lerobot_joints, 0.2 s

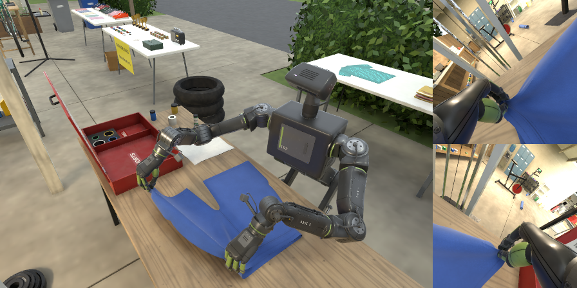R joints 71 34 -38 75 37 -86 28, 662 -311 141, 8 -2 -100, 98 -18 9, 0, tips 17 40 125, 22 54 127, 9 52 126, -13 47 121, -28 49 110. L joints 68 24 -50 83 41 -80 32, 639 120 85, 8 -1 -100, -98 18 -8, 0, tips 13 -51 119, 24 -57 126, 4 -59 126, -12 -50 122, -28 -52 109. Torso joints 296. Base. Camera 1023 401 890, -59 -56 -58, -69 72 0
{"right_j1.pos": 70.8, "right_j2.pos": 34.4, "right_j3.pos": -38.1, "right_j4.pos": 74.8, "right_j5.pos": 37.1, "right_j6.pos": -86.0, "right_j7.pos": 28.3, "right_grip.pos": 0, "right_thumb_x.pos": 17.4, "right_thumb_y.pos": 39.8, "right_thumb_z.pos": 124.7, "right_index_x.pos": 22.3, "right_index_y.pos": 54.4, "right_index_z.pos": 126.8, "right_middle_x.pos": 8.7, "right_middle_y.pos": 51.9, "right_middle_z.pos": 125.9, "right_ring_x.pos": -12.6, "right_ring_y.pos": 46.9, "right_ring_z.pos": 121.5, "right_little_x.pos": -27.8, "right_little_y.pos": 49.1, "right_little_z.pos": 109.6, "left_j1.pos": 68.1, "left_j2.pos": 24.2, "left_j3.pos": -50.4, "left_j4.pos": 82.7, "left_j5.pos": 40.9, "left_j6.pos": -79.8, "left_j7.pos": 32.1, "left_grip.pos": 0, "left_thumb_x.pos": 13.4, "left_thumb_y.pos": -51.2, "left_thumb_z.pos": 119.3, "left_index_x.pos": 23.7, "left_index_y.pos": -56.9, "left_index_z.pos": 125.7, "left_middle_x.pos": 4.1, "left_middle_y.pos": -58.8, "left_middle_z.pos": 126.2, "left_ring_x.pos": -12.4, "left_ring_y.pos": -50.1, "left_ring_z.pos": 121.9, "left_little_x.pos": -28.1, "left_little_y.pos": -52.1, "left_little_z.pos": 109.3, "t1.pos": 296.2, "forward.pos": 0.0, "left.pos": 0.0, "turn_left.pos": 0.0}

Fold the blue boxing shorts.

{"right_j1.pos": 71.2, "right_j2.pos": 35.9, "right_j3.pos": -37.0, "right_j4.pos": 80.0, "right_j5.pos": 37.5, "right_j6.pos": -89.3, "right_j7.pos": 30.1, "right_grip.pos": 0, "right_thumb_x.pos": 21.1, "right_thumb_y.pos": 83.5, "right_thumb_z.pos": 97.2, "right_index_x.pos": 18.1, "right_index_y.pos": 25.5, "right_index_z.pos": 112.1, "right_middle_x.pos": 4.6, "right_middle_y.pos": 39.0, "right_middle_z.pos": 118.6, "right_ring_x.pos": -12.5, "right_ring_y.pos": 46.8, "right_ring_z.pos": 121.1, "right_little_x.pos": -27.8, "right_little_y.pos": 49.8, "right_little_z.pos": 109.6, "left_j1.pos": 68.0, "left_j2.pos": 25.6, "left_j3.pos": -49.8, "left_j4.pos": 86.3, "left_j5.pos": 40.7, "left_j6.pos": -81.2, "left_j7.pos": 33.3, "left_grip.pos": 0, "left_thumb_x.pos": 20.1, "left_thumb_y.pos": -78.0, "left_thumb_z.pos": 102.0, "left_index_x.pos": 19.3, "left_index_y.pos": -32.4, "left_index_z.pos": 114.0, "left_middle_x.pos": 4.5, "left_middle_y.pos": -44.6, "left_middle_z.pos": 118.9, "left_ring_x.pos": -12.4, "left_ring_y.pos": -50.0, "left_ring_z.pos": 121.8, "left_little_x.pos": -28.0, "left_little_y.pos": -52.0, "left_little_z.pos": 109.3, "t1.pos": 296.2, "forward.pos": 0.0, "left.pos": 0.0, "turn_left.pos": 0.0}
